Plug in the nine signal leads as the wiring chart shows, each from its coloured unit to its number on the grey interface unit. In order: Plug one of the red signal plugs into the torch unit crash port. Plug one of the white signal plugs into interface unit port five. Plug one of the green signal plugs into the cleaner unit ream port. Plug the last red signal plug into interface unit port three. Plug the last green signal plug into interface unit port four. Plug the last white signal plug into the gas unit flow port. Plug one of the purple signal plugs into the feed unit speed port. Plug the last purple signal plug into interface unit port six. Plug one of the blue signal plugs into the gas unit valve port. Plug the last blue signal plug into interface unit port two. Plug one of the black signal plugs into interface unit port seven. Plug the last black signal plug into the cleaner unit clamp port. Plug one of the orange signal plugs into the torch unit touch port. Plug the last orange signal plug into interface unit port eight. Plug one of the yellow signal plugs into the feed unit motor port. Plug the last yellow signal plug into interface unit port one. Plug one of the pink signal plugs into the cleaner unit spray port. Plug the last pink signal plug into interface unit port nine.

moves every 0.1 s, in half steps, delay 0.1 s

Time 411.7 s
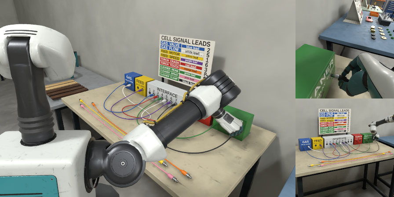C524 R602631448537587533566500425003t515534624i516559625m506545562r490543556l478541551e547551385

Rt504520493i503480492
Rt505522492i504478491
hold
R497494497
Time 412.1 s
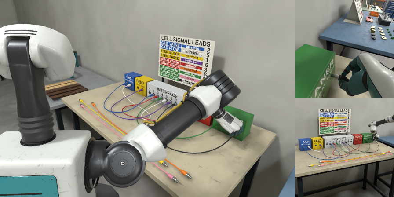C524 R602631448537587533566500425002t515535624i516559625m506545562r490543556l478541551e547551385

R489494490i504478490
R486494486
R490496488t503518493i502481492
Rt502511496i498488495
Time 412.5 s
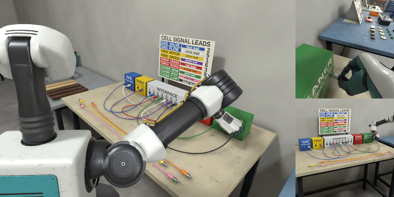C524 R600630446537587533566500425002t516535624i520558625m506545562r490543556l478541551e548550383

Rt502509497i498491496
Ri501492497
hold
hold
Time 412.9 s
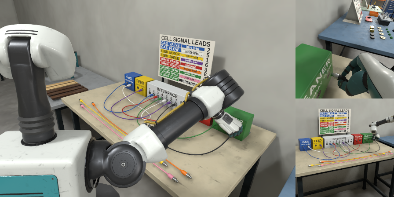C524 R600630446537587533566500425004t517534624i516559625m506545562r490543556l478541551e548550383

R498496499501494498500
R497498501501488498500
R499498502500490500500
hold
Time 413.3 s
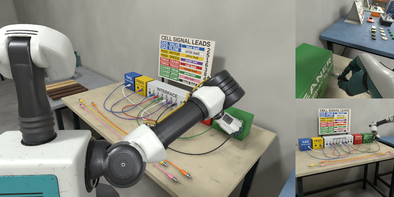C524 R600631447536586535570500429004t517534624i516559625m506545562r490543556l478541551e549550381

R502496501
R502496501
R502496501
R502494501
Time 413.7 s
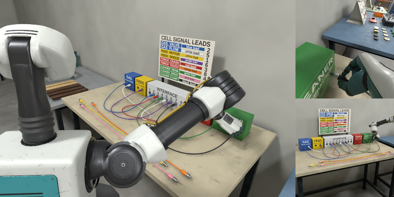C524 R601631447536586535570500429004t517534624i516559625m506545562r490543556l478541551e548550382

R502494501
R502496501
Rt501511497i502489497
Rt501513496i502487496
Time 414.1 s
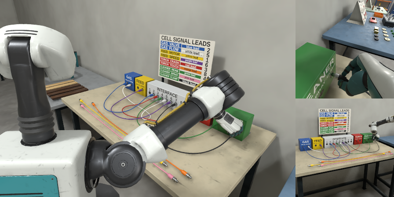C524 R601631448536587535570500429003t516534624i516559625m506545562r490543556l478541551e548551383

Rt502515495i503484494
Rt502517494i503482493
Rt503520493i504480492
R495494496t503522492i504478491
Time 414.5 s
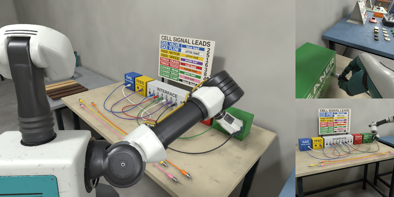C524 R601631448536587535570500429003t516534624i516559625m506545562r490543556l478541551e548551383

R487496489t503522491
R486496486i502477490
Rt502515495i501484494
Rt501508498i500490497
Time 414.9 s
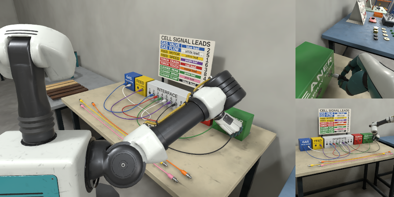C524 R600631446536586535570500429002t517535624i516559625m506545562r490543556l478541551e549550381

hold
hold
R500496500500502500500t501510497
R501496503500504500500
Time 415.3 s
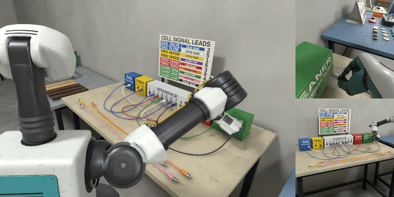C524 R600631446536586535570500429003t517534624i516559625m506545562r490543556l478541551e549550381

R501496503
R501494503
hold
hold
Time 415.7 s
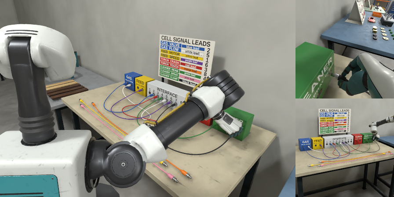C524 R600631447536587535569500428003t517534624i516559626m506545562r490543556l478541551e548550383

R499496497
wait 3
R499494497
R498492499
R500494500
R500494500
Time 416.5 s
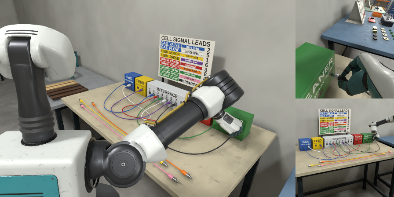C524 R601630448536587535569500428003t517534624i516559626m506545562r490543556l478541551e548550383

R500496500
R500496500
R500496500
hold
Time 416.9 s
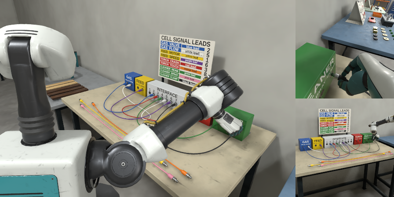C524 R601631448536587535569500428003t516534624i516559626m506545562r490543556l478541551e548550383

Rt501512496i502487495
Rt501514495i503484494
Rt501517494i503482493
Rt502519493i504480492
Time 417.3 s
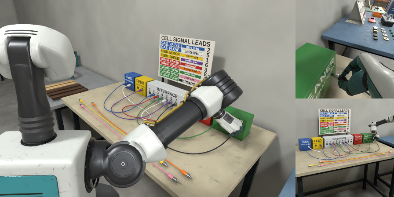C524 R601631448536587535569500428003t516535624i516559625m506545562r490543556l478541551e548550384

Rt502522491i504477489
R497494497
R495496496i501476489
R494498498i501476489
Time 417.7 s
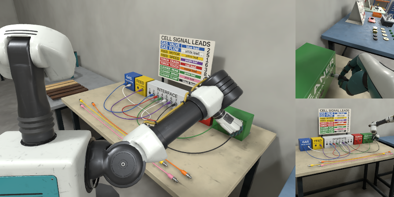C524 R601631448536587534569500428001t516536624i520558625m506545562r490543556l478541551e548550383

hold
Rt504515495i500483493
Rt505510498i502490497
hold
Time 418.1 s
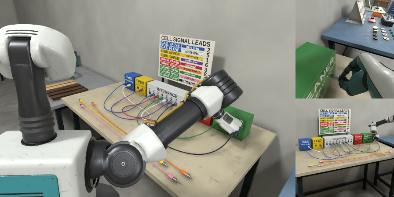C524 R601631448536586535569500428002t515535624i516558625m506545562r490543556l478541551e548550383

hold
R497496497t501510496
hold
R499496497
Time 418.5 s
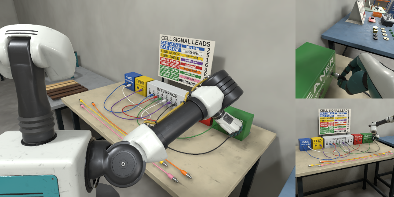C524 R601631448536587535569500428003t518535624i516559626m506545562r490543556l478541551e548550383

R500496500
R500496500
R500494500
R503496499
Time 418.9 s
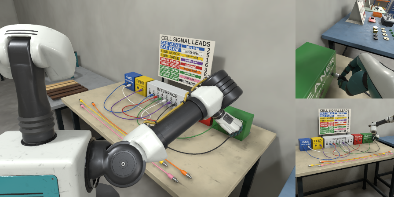C524 R601631448536587535569500428003t517534624i516559626m506545562r490543556l478541551e547550384

R502496501
hold
Rt501511497i502487495
Rt501514496i502485494
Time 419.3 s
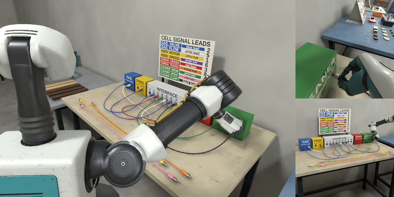C524 R601631448536587535569500428003t517535624i516559625m506545562r490543556l478541551e547551384

Rt501516495i502483493
Rt502519493i503481492
Rt502522492i504478491
R501494498t503523491i505477490
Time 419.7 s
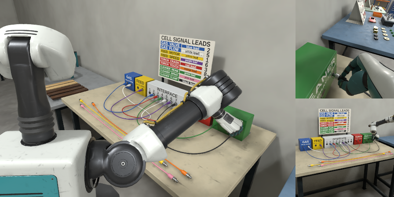C524 R601631449536587535569500428002t516535624i516558625m506545562r490543556l478541551e547551384

R503492499i504477490
R504492499
R504492499
R504494499
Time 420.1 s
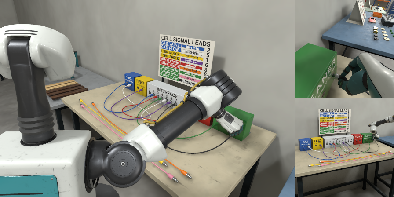C524 R602630449536587535569500428001t516535624i518558625m506545562r490543556l478541551e547551384

R504494501
R503494503
hold
R501496504
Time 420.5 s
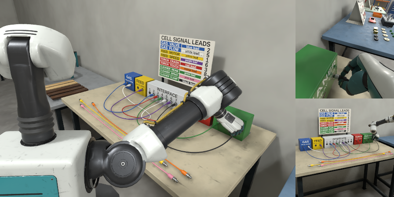C524 R603630449536587534569500428001t515536624i518558625m506545562r490543556l478541551e547551384

hold
R501496503
Rt505522492i502476489
Rt504516494i501482492
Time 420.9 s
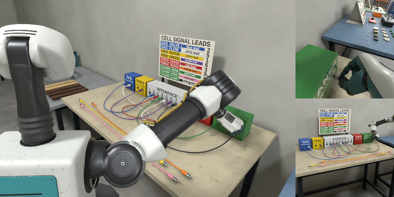C524 R603630449536586535569500428000t516540623i519553624m506545562r490543556l478541551e547551385

R499500497t501502499i500497499
R496500494t499495501i500506502
Rt499492501i501508502
Rt498490501i500510501
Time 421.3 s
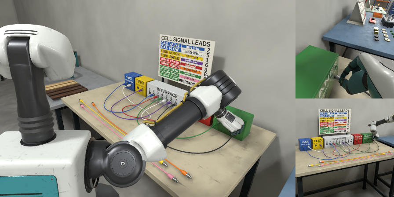C524 R603630449536586535569500428000t517539623i518555625m506545562r490543556l478541551e547551384

R494504494500502500500t499489501i499511500m500499505r500499502l501498502
R492506493t499494501i498506500m500499506r500498506l500498505
R492504493m500500507r500499505l501498505
Rm500500506r500499503l500499503
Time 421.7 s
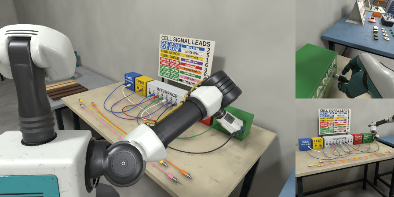C524 R602631448537586534569500427013t515528624i516566625m506544567r490541559l479539554e547551384

Rm500500502r500498504l500500502
Rm500500502l500500502
Ri499500500m500500502
Rt500506500i499495500m500500504r500501503l501500503
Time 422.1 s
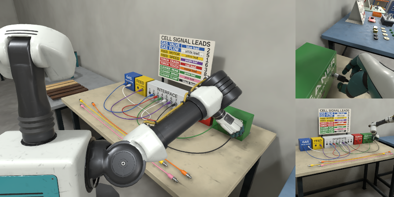C524 R602631448536586534569500427013t515528625i516566626m506544571r490539564l478539557e547551384

Ri500495500
Ri500494500m500500502
Rt500505500i501494500
Rt500500499i500494500
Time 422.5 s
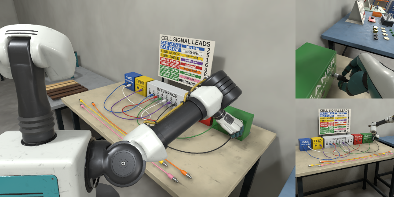C524 R602631448536587534569500427006t515532625i515561626m506544574r490540566l479539560e547551384

Rt501506498i501493498
Rt502524491i504477490m500500497r500500497l500500498
Rt505539481i508465479l500500497
Rt506543475i508460473m500500497
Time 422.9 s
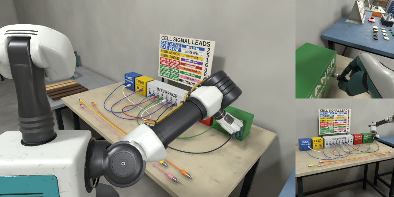C524 R602632448536587534569500427002t515534624i518558626m506544573r490540565l479539559e547551384

Rt506543475i506459472m500500497r500500497l501500497
Ri508460473m500500497
Rt507541476i509459473m500500497r500500497l501501498
Rm500500497r500500497l500500498
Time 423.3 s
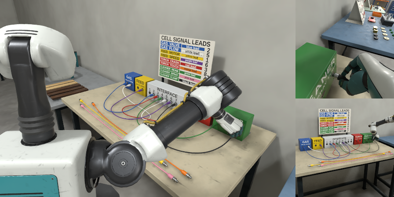C524 R602631448537586534569500427000t515536624i516559625m507544569r491540561l479539555e547551384

R499496497502502501500t507540478i509460475m500500497l500500498
R497494501502510501500t506538480i508462477m500500497r499500497l500500498
R495492507500516500500t506536481i508463478m500500497l500501498
R498492506t507535482i508464480m500500497r500501498
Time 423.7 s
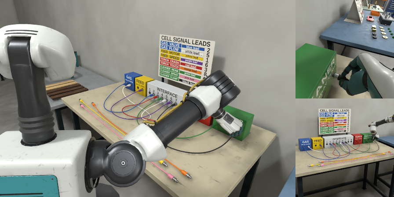C524 R602631449538586533564501423000t514536624i516559625m507544565r490540558l479540553e546551387

R504496501t507534483i508465480l500501499
R510498497502498501500i507465481m500501498r500501499l500501499
R511498498r499501499
R508498501501504498500t508533484l500501499
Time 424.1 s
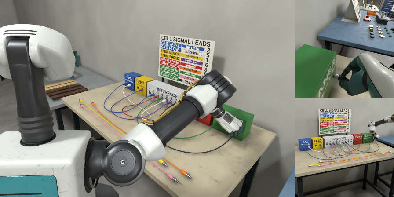C524 R602631449538587532563501423001t512536624i516558625m507545563r490541557l478541551e546552388

R504498508501514498500i507466481r500501499
R502496513501520498500t509533484r500502499
R501494515501518498500
R505494510
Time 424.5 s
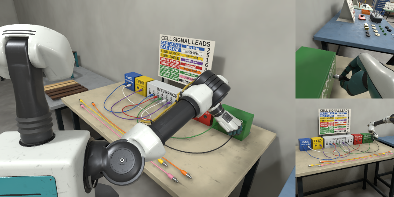C524 R602631449542587527554500416000t510537623i516559625m507545563r490543556l478542551e542554393

R509494505502496501500t512532485i507466482
R511494504502492501500
R509494505
hold
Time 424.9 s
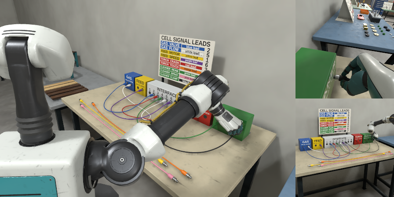C524 R603631449541587528555501417000t510537623i516559626m507545563r490543556l478542551e543554393

hold
R509494503501494498500t513532485
R510494502501490498500
R509494505503496499500
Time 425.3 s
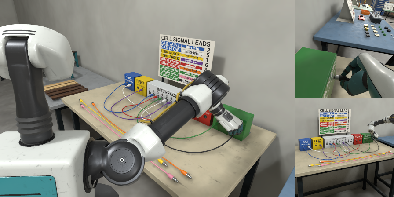C524 R603631449540587528557500418001t510536623i516559625m507545563r490543556l478542551e543553391

R505496510503506499500t514532484
R502498513501510496500
R500502513501510498500
R504500508503502499500
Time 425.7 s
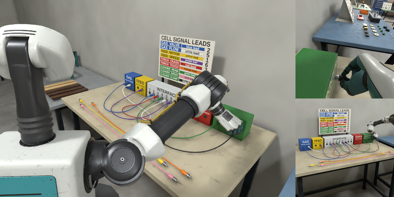C524 R603631450542587526553500415000t511537623i516559626m507545563r490543556l478542551e542555395

R508500503503492499500
R511500498503486499500t514532484i507467482
R511500498501488498500
R509500503501496498500
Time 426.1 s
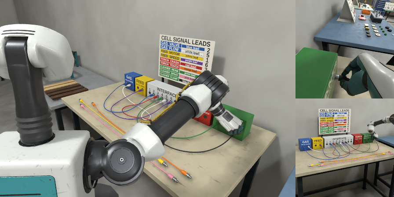C524 R603631450541587529558501418001t512536623i516559625m507545563r490543556l478542551e543554392

R506500506501504498500
R504500508
hold
R507498505502500501500t515532484i507467483
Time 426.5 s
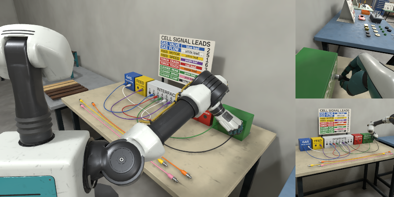C524 R603631450541587528556500417001t512536623i516559625m507545563r490543556l478542551e542554393

R507498505
hold
R507498505501500498500
hold
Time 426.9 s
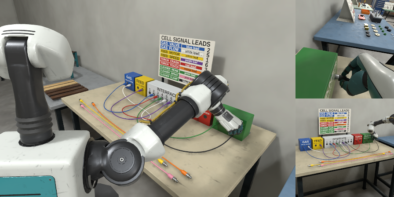C524 R603631450541587528555501417001t512536623i516559625m507545563r490543556l478542551e543554393

hold
R502498501t509517494i503482493
R501496498502500501500t500499500i500499500
R501496498t500498500i500502500
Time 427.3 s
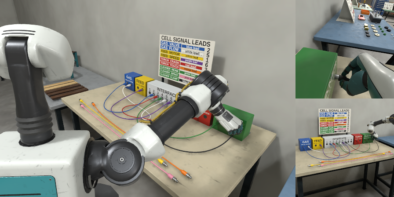C524 R603631450541587528555501417003t512535624i516559626m507545563r490543556l478542551e543554393

R499494497t500496500i499504500
R494478494t502493500i500508499m500500502r500499502l500499501
R488456487500498500500t503492500i499508499m500497504r500496504l501497503
R477440477501492498500t503495501i500504500m500499505r500499505l501498505
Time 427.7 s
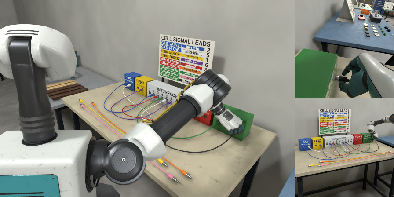C524 R603627449540587528556501417013t513528624i515566625m507544564r490542558l478540552e544551390

R465438466501486498500m500499507r500499503
R449444458506490502500t501501500m500500503r500501505l500500502
R433452456512502509500m500500502l500500503
R419468460517526517500t500501500m499500502
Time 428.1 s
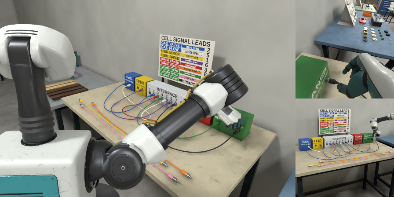C524 R593616442537586534560506420014t515527624i515567625m507543570r490541563l478539556e549544374

R410484461520548522500r500500502l500500503
R404498461515562523500
R401504458511566521500m500500502r500499501
R402508454508568518500m500500502r500499501l501500501
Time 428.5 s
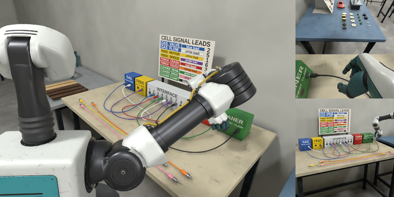C524 R574615435537588531525522406014t515527624i515567625m506543572r490541565l478539559e549541372

R403508450503570516500m500500502
R402510447495568513500m500501502
R400510447490570511500
R401510445485568507500
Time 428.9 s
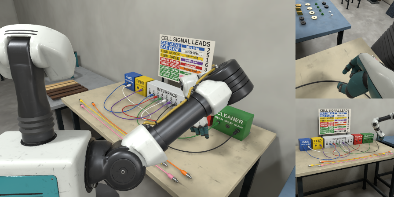C524 R555618424540591511477521405014t515527624i515567625m506543574r490540566l479539560e547540374

R403508444482568504500
R403508444476566502500
R408510448470562500500
R425512456471552498500
